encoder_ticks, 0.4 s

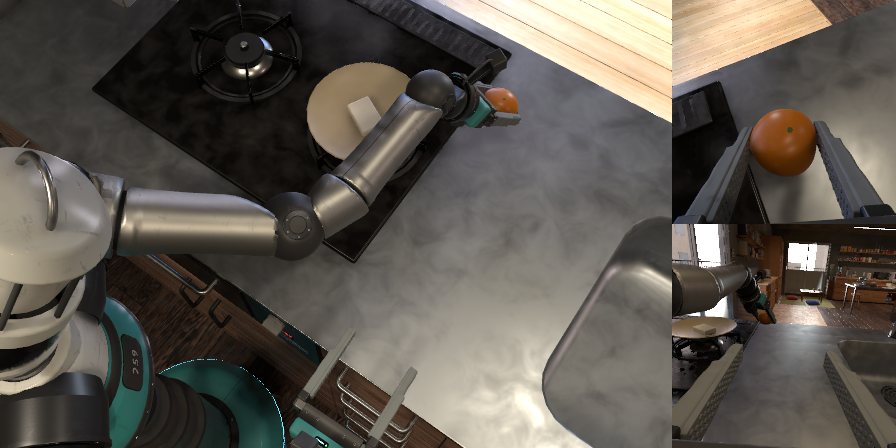R joints -5 15 0 142 -121 56 -25, 379 -34 1032, 67 74 -7, 74 -67 -3, 80. L joints 70 -12 67 58 -49 -53 158, 660 371 918, 63 29 -72, 41 -91 0, 58. Torso joints 220. Camera 336 -231 1917, 2 40 -92, 99 -16 -5
1986,2216,2045,3664,676,2684,1765,80,2844,1915,2810,2712,1495,1446,3849,58,220

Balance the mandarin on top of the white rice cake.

1986,2216,2045,3664,676,2684,1765,80,2850,1835,2809,2988,1569,1277,3649,54,220
